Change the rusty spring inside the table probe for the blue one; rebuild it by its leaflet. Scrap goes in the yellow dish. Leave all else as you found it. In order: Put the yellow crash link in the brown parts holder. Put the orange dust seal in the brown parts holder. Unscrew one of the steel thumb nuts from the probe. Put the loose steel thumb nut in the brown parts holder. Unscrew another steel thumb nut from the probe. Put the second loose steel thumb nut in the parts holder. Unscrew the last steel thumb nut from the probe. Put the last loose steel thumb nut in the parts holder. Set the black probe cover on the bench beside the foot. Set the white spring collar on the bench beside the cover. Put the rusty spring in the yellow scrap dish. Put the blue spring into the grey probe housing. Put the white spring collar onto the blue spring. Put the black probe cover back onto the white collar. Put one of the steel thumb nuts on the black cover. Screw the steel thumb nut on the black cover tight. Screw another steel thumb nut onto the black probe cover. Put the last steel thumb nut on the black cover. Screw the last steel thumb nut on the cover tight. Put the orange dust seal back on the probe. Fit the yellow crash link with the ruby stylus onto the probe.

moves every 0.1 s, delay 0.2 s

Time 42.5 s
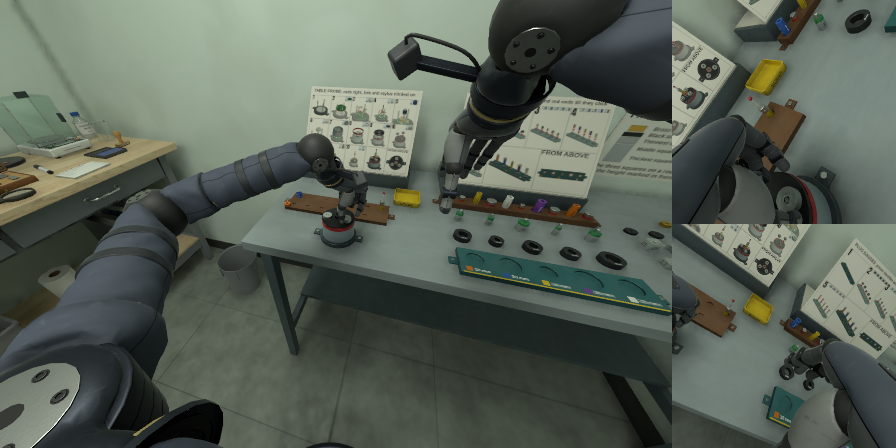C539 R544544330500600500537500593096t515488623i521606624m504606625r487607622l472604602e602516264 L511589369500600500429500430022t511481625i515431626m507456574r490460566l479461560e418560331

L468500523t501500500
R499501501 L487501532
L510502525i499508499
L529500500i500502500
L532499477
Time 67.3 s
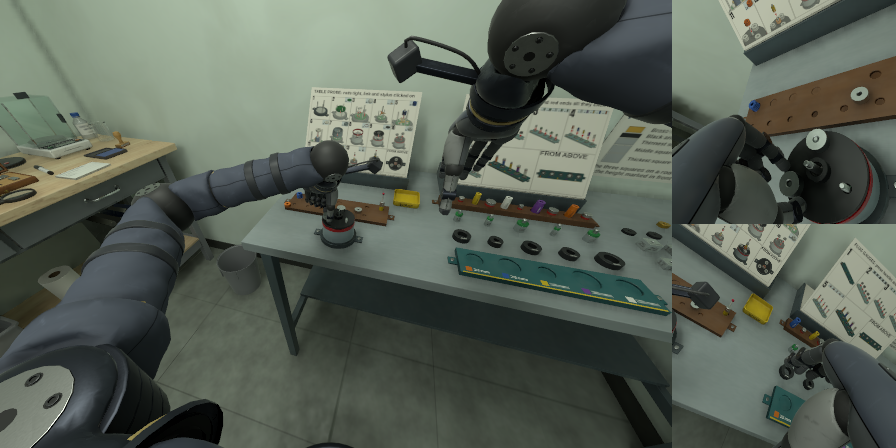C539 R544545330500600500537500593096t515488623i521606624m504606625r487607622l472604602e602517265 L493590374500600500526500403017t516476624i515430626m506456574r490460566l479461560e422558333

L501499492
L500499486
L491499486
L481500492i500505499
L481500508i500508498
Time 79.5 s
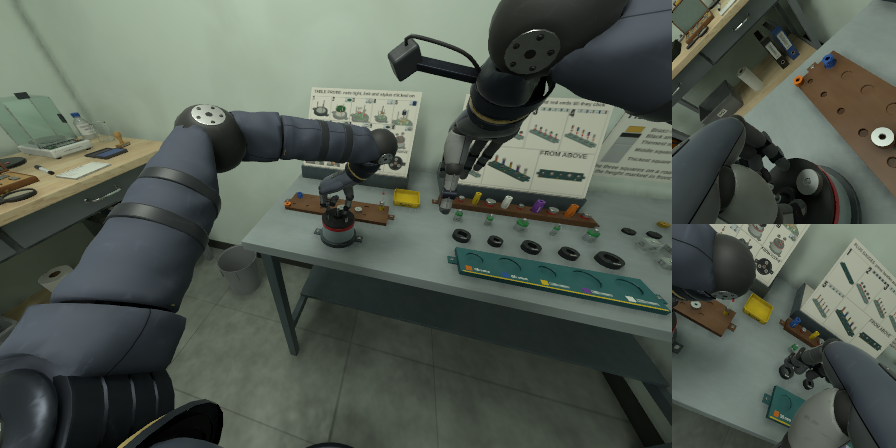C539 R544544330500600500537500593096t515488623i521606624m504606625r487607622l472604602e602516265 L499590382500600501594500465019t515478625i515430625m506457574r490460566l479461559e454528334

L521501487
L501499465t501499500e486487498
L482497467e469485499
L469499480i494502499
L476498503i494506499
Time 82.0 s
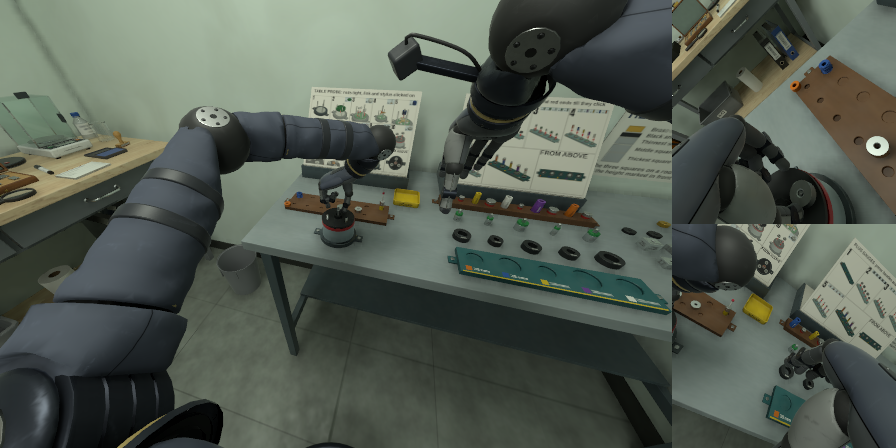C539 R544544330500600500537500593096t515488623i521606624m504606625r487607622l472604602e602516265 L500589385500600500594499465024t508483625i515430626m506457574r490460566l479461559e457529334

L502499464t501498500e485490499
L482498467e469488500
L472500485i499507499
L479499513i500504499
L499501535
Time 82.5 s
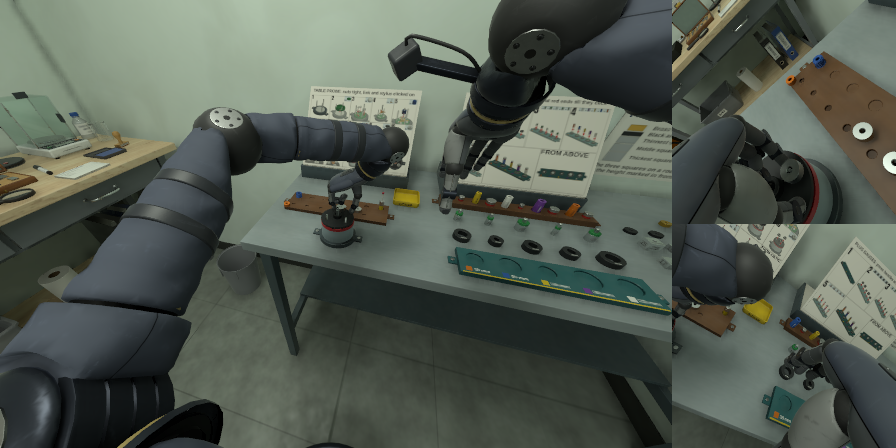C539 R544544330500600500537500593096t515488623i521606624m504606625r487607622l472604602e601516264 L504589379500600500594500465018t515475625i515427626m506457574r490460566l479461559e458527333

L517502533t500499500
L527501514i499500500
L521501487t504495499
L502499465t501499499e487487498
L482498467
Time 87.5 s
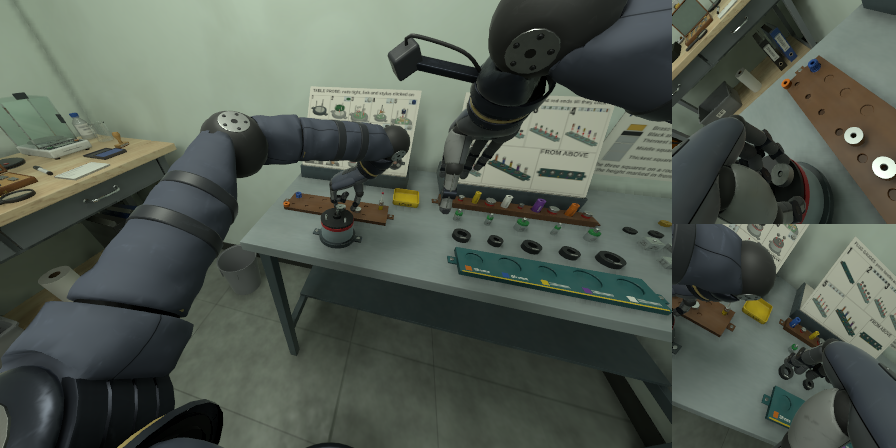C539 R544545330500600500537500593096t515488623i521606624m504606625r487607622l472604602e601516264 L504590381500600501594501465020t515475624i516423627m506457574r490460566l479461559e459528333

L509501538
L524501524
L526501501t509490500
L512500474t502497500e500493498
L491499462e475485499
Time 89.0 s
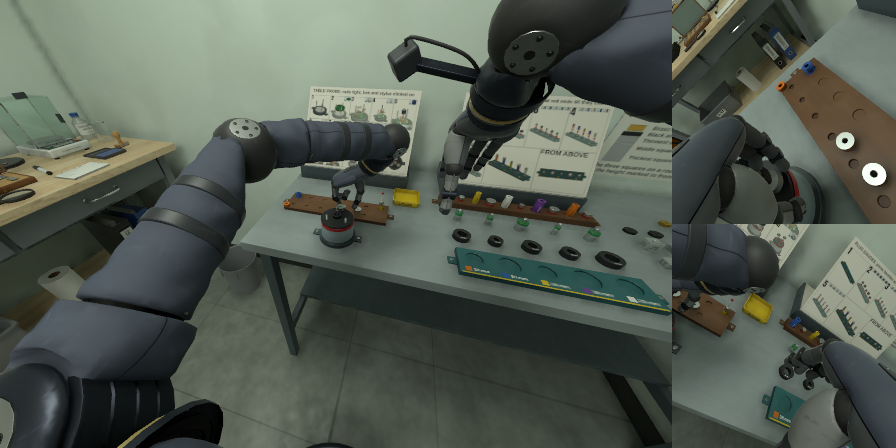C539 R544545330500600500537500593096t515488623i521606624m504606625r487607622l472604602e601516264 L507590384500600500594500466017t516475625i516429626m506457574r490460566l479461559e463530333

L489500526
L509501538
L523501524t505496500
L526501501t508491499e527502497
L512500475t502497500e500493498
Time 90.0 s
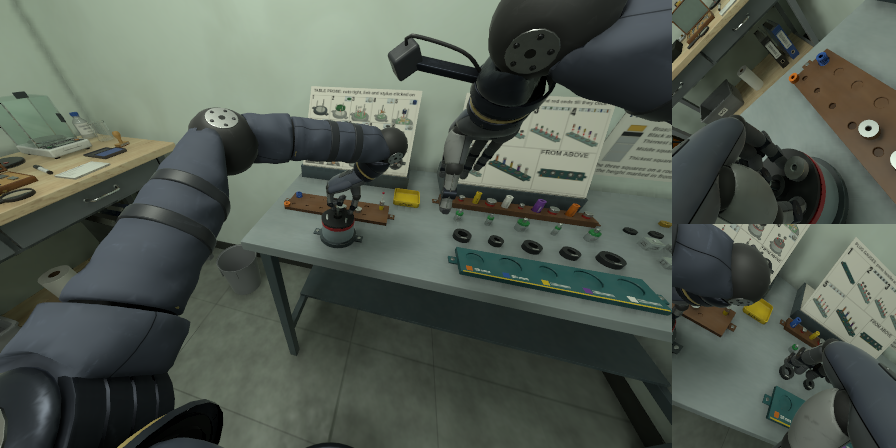C539 R544544330500600500537500593096t515488623i521606624m504606625r487607622l472604602e602516264 L502589379500600500594500465017t515475625i515429626m506457574r490460566l479461559e456528333

L524501525t505496500
L526501500t507491500
L512500474t502497500e499493498
L491499462t500499500e475485499
L475499476t499501500
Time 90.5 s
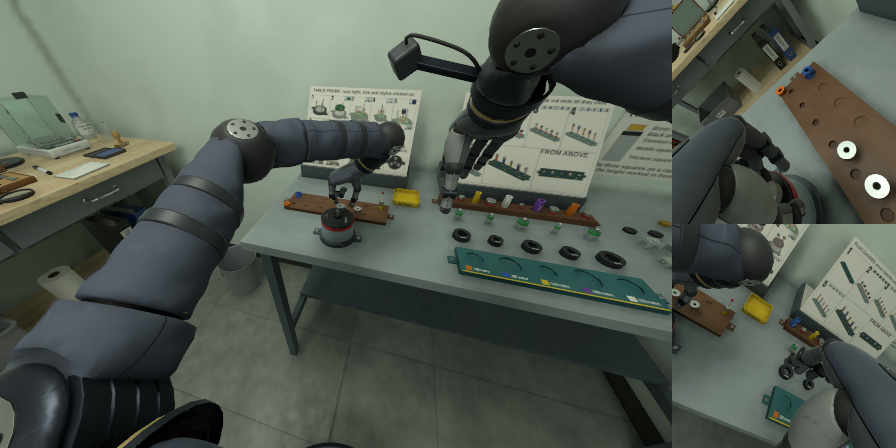C539 R544544330500600500537500593096t515488623i521606624m504606625r487607622l472604602e601516264 L506589388500600499594500466017t515476624i515431626m506457574r490460566l479461559e464532333

L473499500i500507499
L489500526i500502500
L509501538i500500499
L523501524
L526501499t504492499
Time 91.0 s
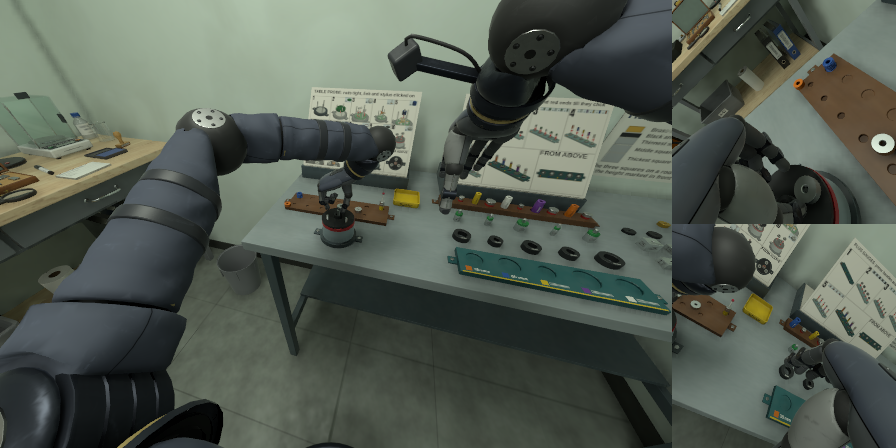C539 R544544330500600500537500593096t515488623i521606624m504606625r487607622l472604602e602516265 L499589383500600500594500465022t511480625i515431626m506457574r490460566l479461559e455529334

L512499473t501498500i500500501e500492498
L492499462i500500501e475486499
L476499476e467490500
L473500500i500507499e475497501
L488500526
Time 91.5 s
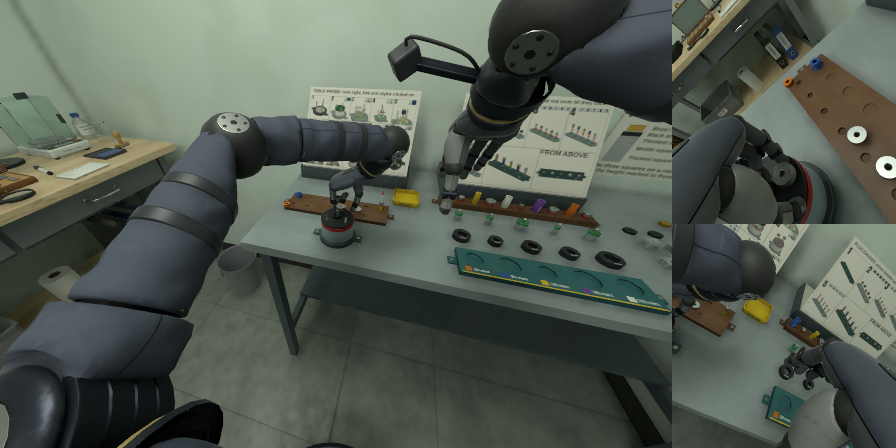C539 R544545330500600500537500593096t515488623i521606624m504606625r487607622l472604602e601516264 L505590380500600500594500466020t515476625i515425626m506457574r490460566l479461559e459529333

L507501538i500501500
L515501522
L512501499t504491499
L505499485t501497500
L498498484t500499500
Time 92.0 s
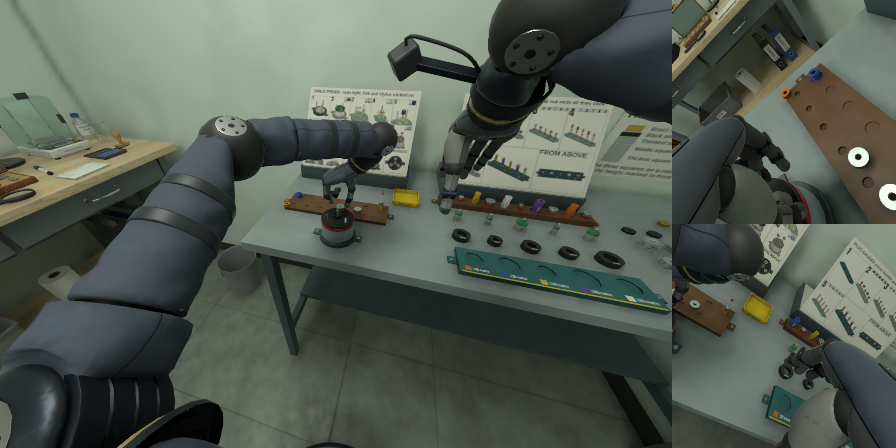C539 R544544330500600500537500593096t515488623i521606624m504606625r487607622l472604602e601516264 L501590389500600499594500466019t514478625i515431626m506457574r490460566l479461559e460531334

L497499490t500501500
hold
hold
hold
Lt500495500i500505500
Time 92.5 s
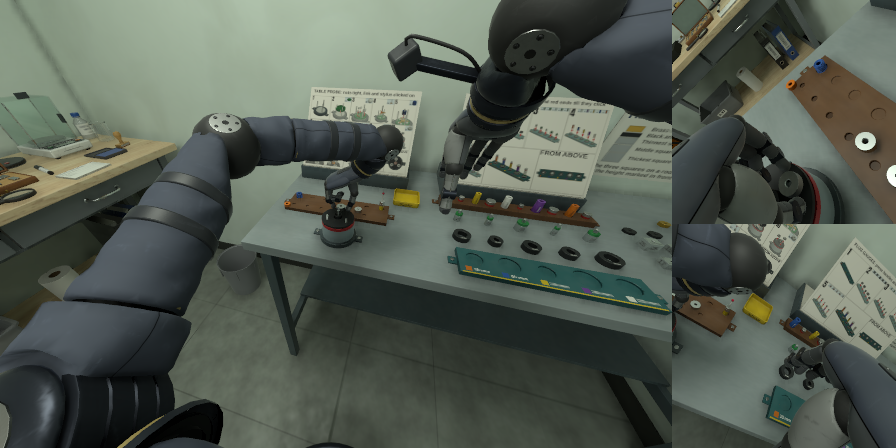C539 R544544330500600500537500593096t515488623i521606624m504606625r487607622l472604602e602516264 L503589383500600500594500466017t515476625i515431626m506457574r490460566l479461559e458530334

Li500506500
Lt500495500i500506500
L500500500t500495500i500507500
Lt500496499i500505499
Lt500492498i501509497m500500497r500500498l500500498
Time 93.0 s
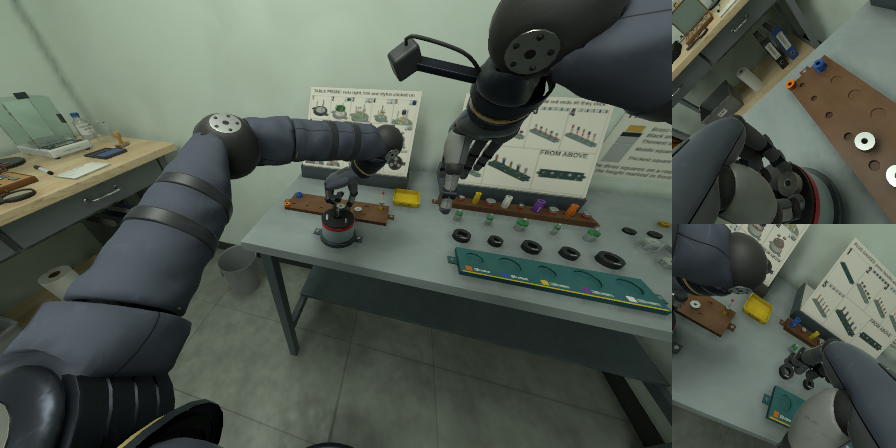C539 R544544330500600500537500593096t515488623i521606624m504606625r487607622l472604602e602516264 L503589383500600500594500466012t515472625i515435626m506457574r490460566l479461559e458530334

L500499499t501489497i502511496r500500497l501500497
L500491499m500500497r500500497
L499483502500502500500t501488497i502512497m500500497r500500497l501499498e499489496
L496480511500507500500t500488497m500500497r500500497l501500498
L491484523500513500500m500500497l500500498
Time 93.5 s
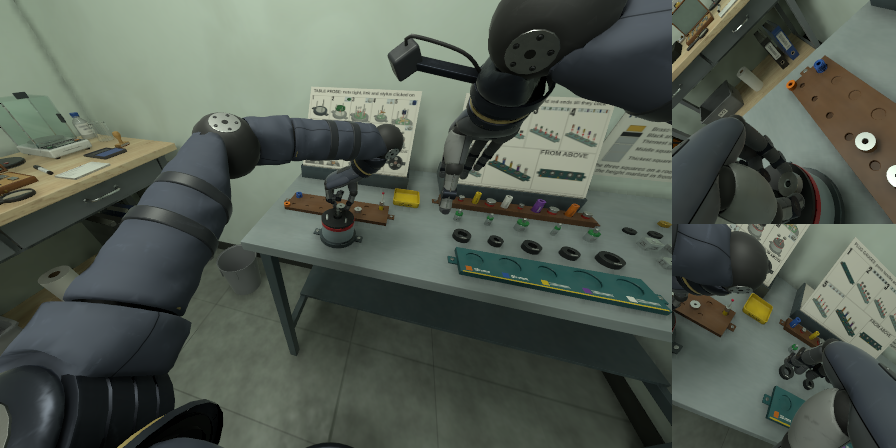C539 R544544330500600500537500593096t515488623i521606624m504606625r487607622l472604602e601516264 L502588383500600500594500466010t515471625i516437626m506456571r490460563l479461557e458529334

L486495536500516500500m500500497r500500497l500500498
L483506544501517500500
L484516543501517500500t501488497m500500497r500499497l500499498
L487524536501518500500
L492532524501517500500m500500497l500499498e489515505
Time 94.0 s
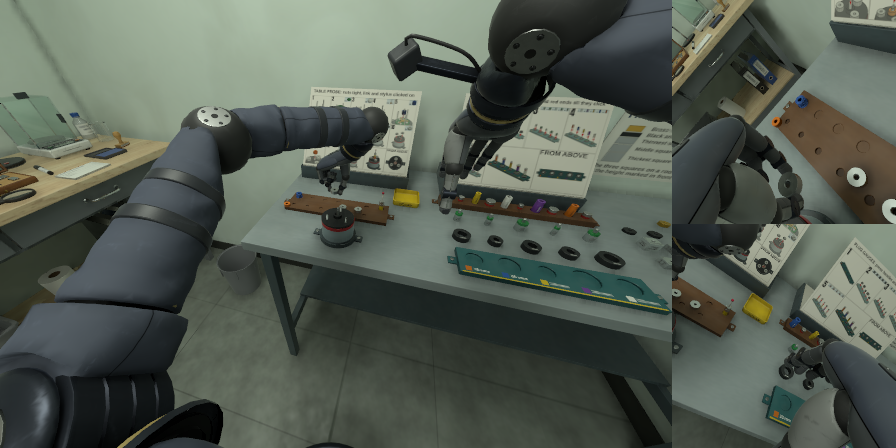C539 R544544330500600500537500593096t515488623i521606624m504606625r487607622l472604602e602516264 L497583398500600500584500445010t515471625i516437626m506456567r490460559l479460554e455528334

L495536513500515500500m500499498r499499499e488515504
L498532505500512499500e489511503
L500525501501508499500
L501516499t502488497m500500499r500498499l500499499
L500511499
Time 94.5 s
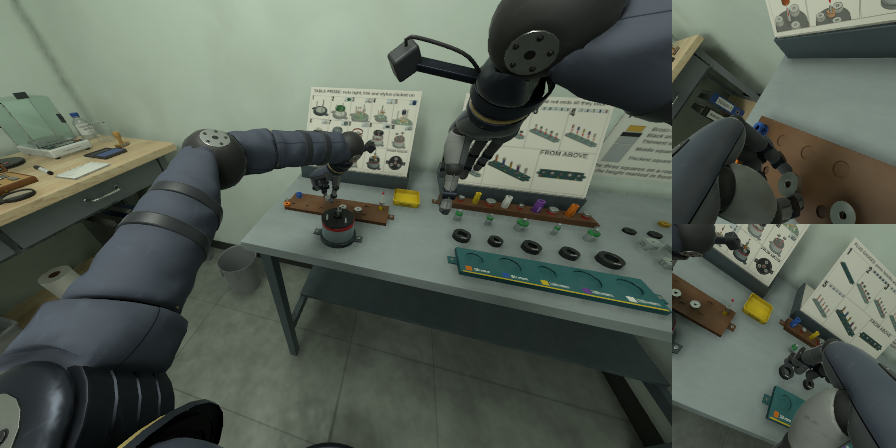C539 R544545330500600500537500593096t515488623i521606624m504606625r487607622l472604602e602516264 L492599409500600499565500424010t515471625i516437626m506455563r490459557l478459551e450536336

L500507500500500500500
L500505500
hold
hold
Lt501491498i501509498
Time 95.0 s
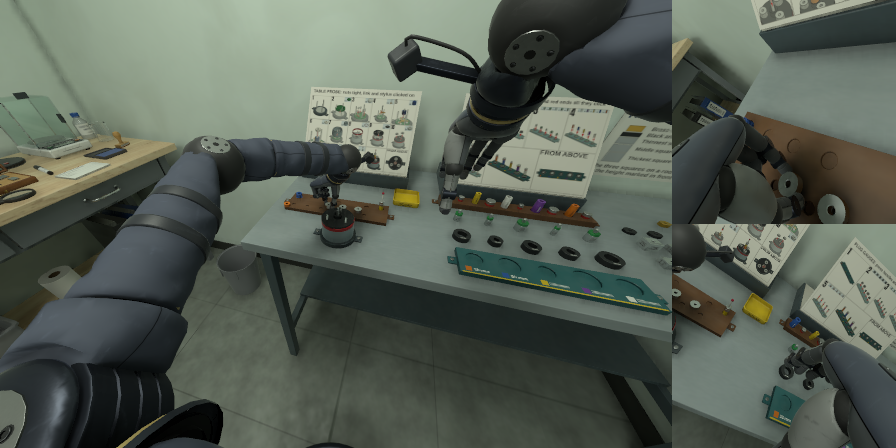C539 R544544330500600500537500593096t515488623i521606624m504606625r487607622l472604602e601516264 L493605409500600500562500422010t516471625i516437626m506455562r490457556l478458551e449539336

Lt500497499i500503499
Lt500501500i500499500
Lt500502500i500498500
Lt500503500i500497500
Lt500504500i500495500
Lt500504500i500493500m500501505r500502504l500502503
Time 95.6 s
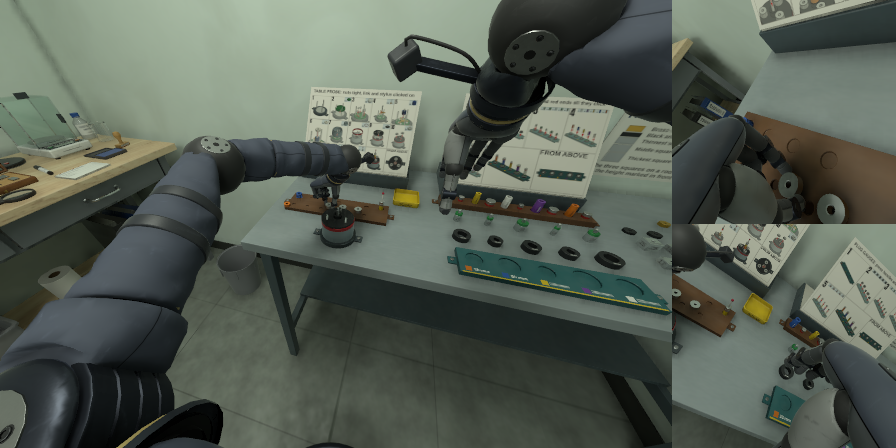C539 R544544330500600500537500593096t515488623i521606624m504606625r487607622l472604602e601516264 L493605409500600500562500422013t516474625i516436626m506455562r490457556l478458551e449539337

Lt500501500i500493500m500501506r500501503l500501503
Li499495499m500499507r500502507l501502506
Lm500500506r500500504l501501503
L500498500i499501500m500500505r500500504
L500487500500502500500t499499499i500502500r500500502l500500502
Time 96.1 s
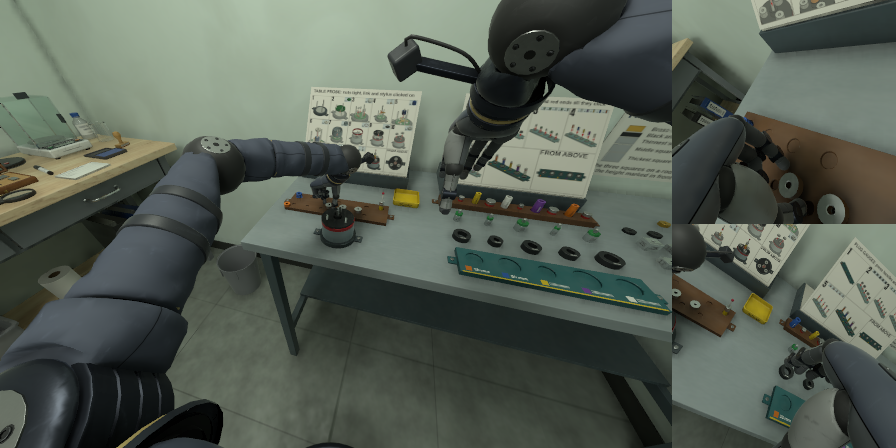C539 R544544330500600500537500593096t515488623i521606624m504606625r487607622l472604602e601516264 L493605409500600500562500422020t516477625i515428626m506456568r490459560l478459554e449539337

L500474499500505500500i500503500m500500502r500500502
L501461494500510500500r500500502
L503454487500515500500l500500502e479474491
L506459474500517500500r500501501
L509470461500517500500r500501501
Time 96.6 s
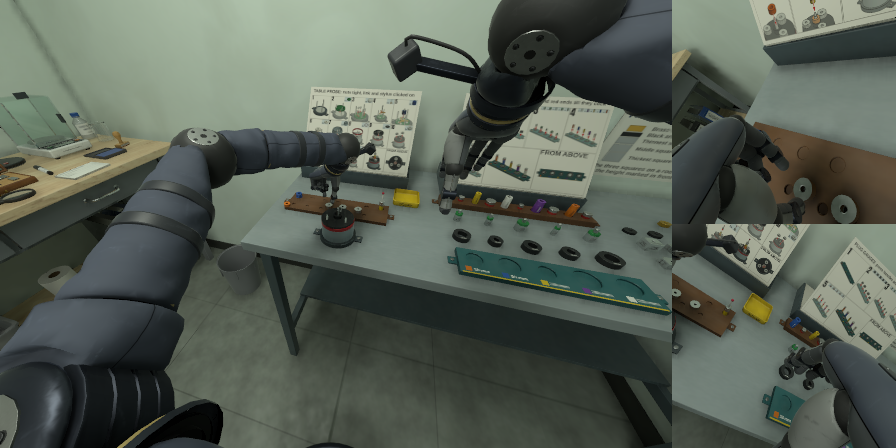C539 R544545330500600500537500593096t515488623i521606624m504606625r487607622l472604602e601516264 L493595408500600500556500417018t515476624i515430625m507456574r490459565l478460558e445534335

L511480453500516500500l501501501
L511486450499515500500
L511492452499515500500e480489490
L509498458499514500500
L506511474499510500500
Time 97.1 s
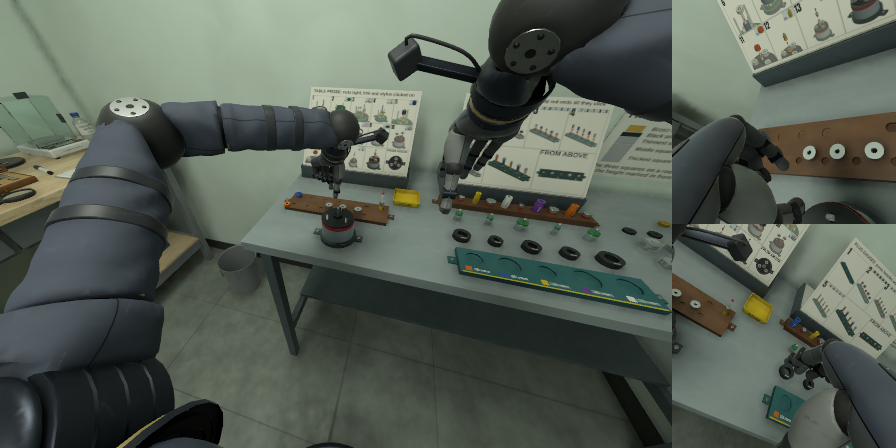C539 R544544330500600500537500593096t515488623i521606624m504606625r487607622l472604602e602516264 L498580388500600501528501404018t515476624i515430625m507456574r490460566l479461560e431524329

L503522490499506500500
L501525498
L500520500
L500515500
L500510499
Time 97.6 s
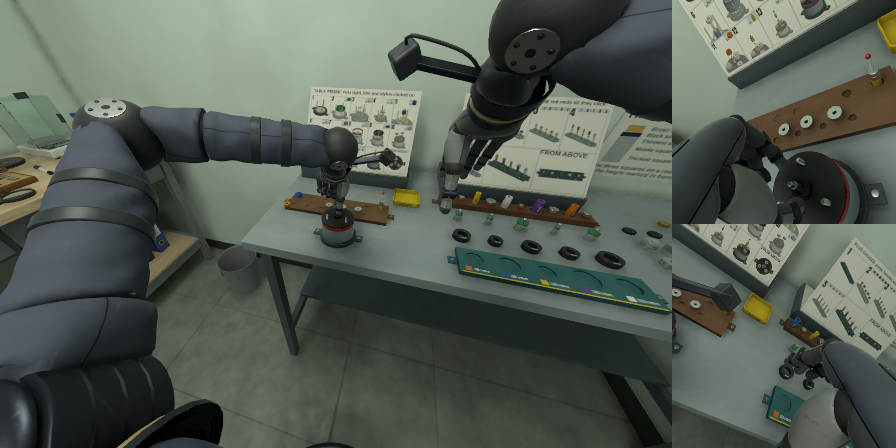C539 R544544330500600500537500593096t515488623i521606624m504606625r487607622l472604602e601516264 L501586376500600500512500401018t515476624i515430625m507456574r490460566l479461560e427525328

L500505499
L500502500
Lt501498500i501503500l500500499
Lt501494499i501507499m500500498r500500498l500500498
Lt501491498i501510498m500500497r500500497l501500497
L500503500t501492499i501509498m500500497r500500497
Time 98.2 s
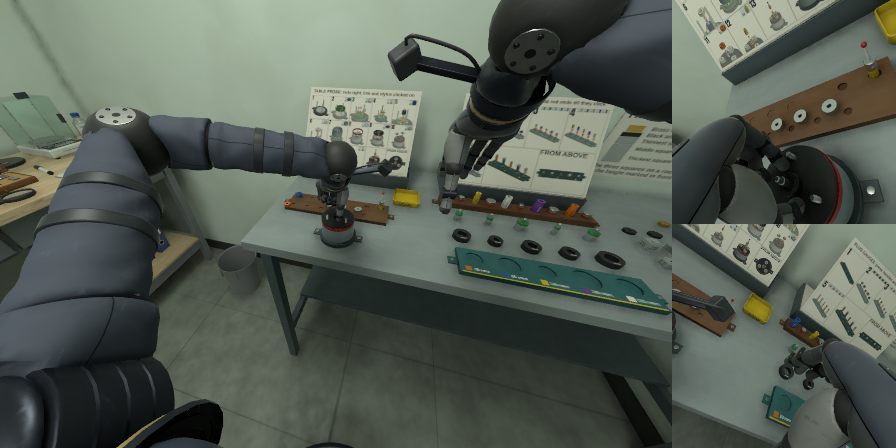C539 R544544330500600500537500593096t515488623i521606624m504606625r487607622l472604602e602516265 L501590376500600501512501401018t515476624i515430625m507456574r490460566l479461560e427527329

L500503500t499504501i499495501m500500502r500500502l500500501
Lt499506502i499493502m500500502r500500502
Lt499507502i499493502m500500502
Lt500507501i499493501m500500501r500500501
hold
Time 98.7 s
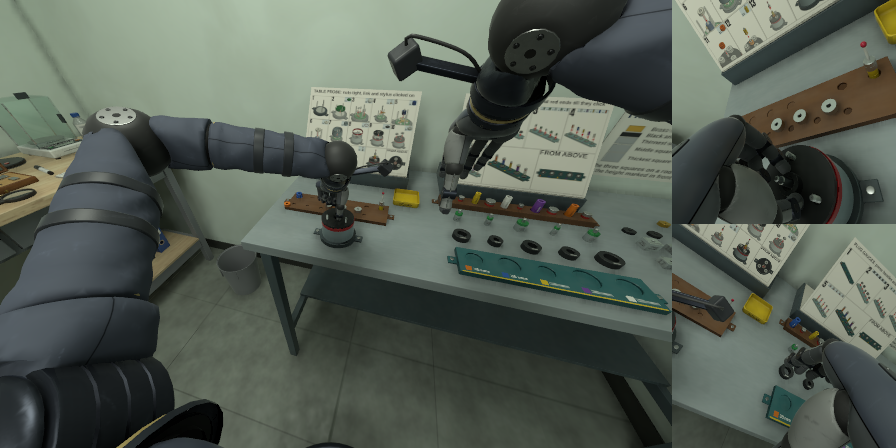C539 R544544330500600500537500593096t515488623i521606624m504606625r487607622l472604602e601516265 L501590376500600501512501401012t515472624i515434625m507457573r490460565l479461559e427527330

hold
L500500501500500500500t500505501
hold
hold
L500501499i500502500
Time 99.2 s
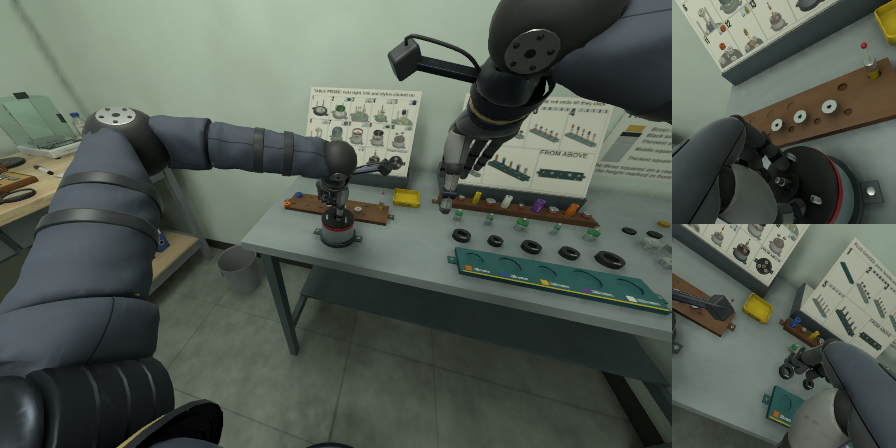C539 R544544330500600500537500593096t515488623i521606624m504606625r487607622l472604602e601516264 L501590376500600501512501401021t515478625i515428626m507457574r490460566l479461559e427527329

L500501499t501501500i501503500
Lt501501500
Lt501500500i500502500
L500503499
hold
L499503499499500500500t501499500i500502499
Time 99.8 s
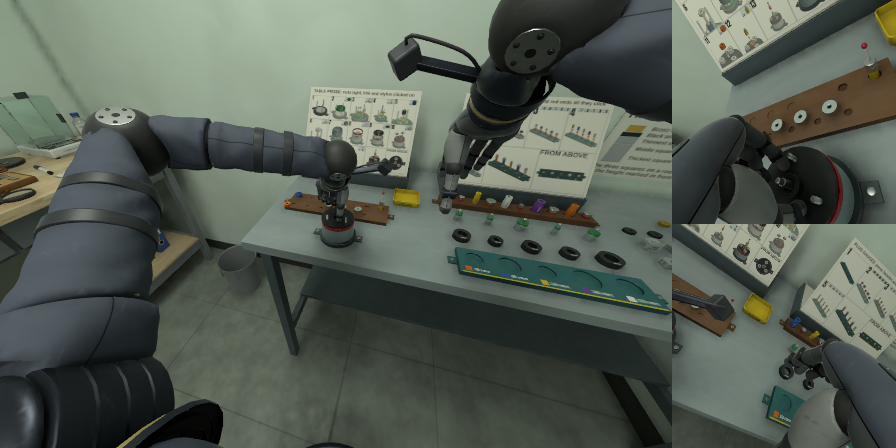C539 R544544330500600500537500593096t515488623i521606624m504606625r487607622l472604602e602516264 L501590376500600501512501401020t515478625i515429626m507457574r490460566l479461559e427527329

L499503500
hold
Lt500499500
L500502500t500495500i500504501
L500501501
L500500501t499494500i500505500
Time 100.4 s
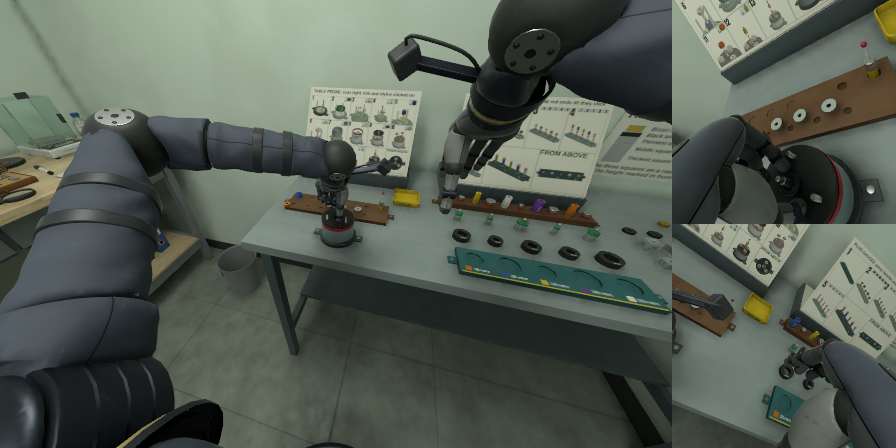C539 R544544330500600500537500593096t515488623i521606624m504606625r487607622l472604602e601516265 L500590376500600500512500401018t516477625i515431625m507457574r490460566l479461559e426527329

Lt499495500i500507500
Lt499500500i501507500
Li501505500
Lt501493498i501506498r500500499
Lt501487497i501509497m500500497r500500497l500499498
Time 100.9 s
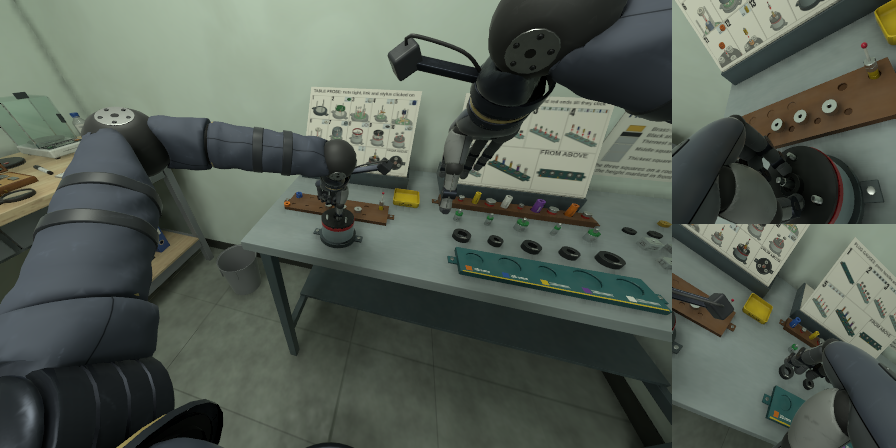C539 R544544330500600500537500593096t515488623i521606624m504606625r487607622l472604602e601516264 L500590376500600500512500401011t515472625i515436627m507457574r490460566l479461559e426527329

Lt501486496i501510496l501500497
Lt501487497m500500497r500500497l501499497
L500496500m500500497r500500497l501499498
L500488500t502489497m500500497r500500497l500500498
L500480500i502511497m500500497r500500497l500500498
L500478500
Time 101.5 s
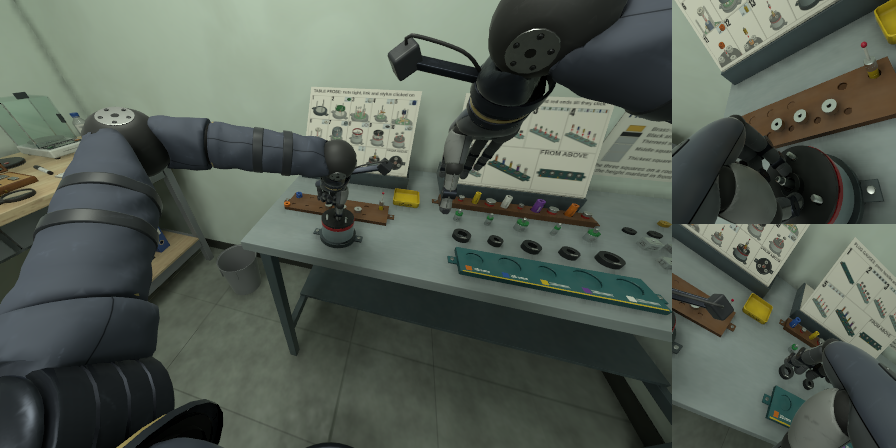C539 R544544330500600500537500593096t515488623i521606624m504606625r487607622l472604602e601516264 L500590376500600500512500401009t515471624i515437626m507456570r490460562l479460556e426527329

L498477500t501489497m500500497r500499497l500499498
L495476501
L482486505m500500497l500499498e485496493
L465500510m500499497r499499498e472506491
L453510513e463513488
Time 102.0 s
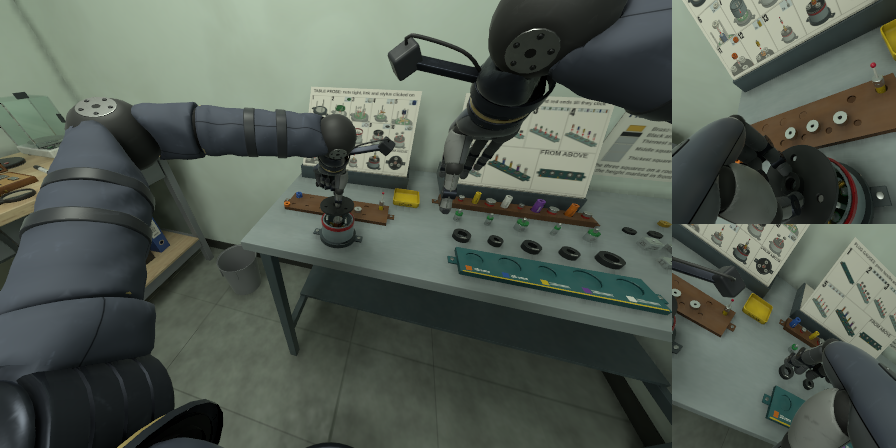C539 R544544330500600500537500593096t515488623i521606624m504606625r487607622l472604602e601516264 L499578376500600500512500401009t516470624i516437626m507456566r491460558l479459553e425524327

L449514514e461517486
L453519513r500498499l500499499e465519487
L460527511e471521489
L472535507e481519493
L484540504e491516498
